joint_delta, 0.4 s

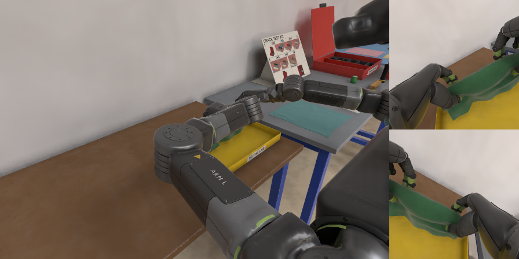R joints 79 71 -67 103 59 -39 42, 613 -330 897, 35 21 -91, 93 4 37, 25, tips 15 25 126, 24 64 126, 6 64 126, -10 43 56, -22 42 51. L joints 101 -6 -94 77 -148 75 -82, 608 -182 900, 37 -19 -91, -93 -3 -37, 24, tips 15 -25 125, 25 -64 126, 6 -65 126, -10 -43 56, -22 -42 51. Torso joints 181. Base. Camera 46 420 1353, 65 -58 -50, -67 -75 0

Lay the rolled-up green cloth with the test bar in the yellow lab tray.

R497499503498490511505485t503540484i497483494m499483493r500500500l500500500 L502499495498490499502485t504463486i496519493m499518492r500500500l500500500 B500500500
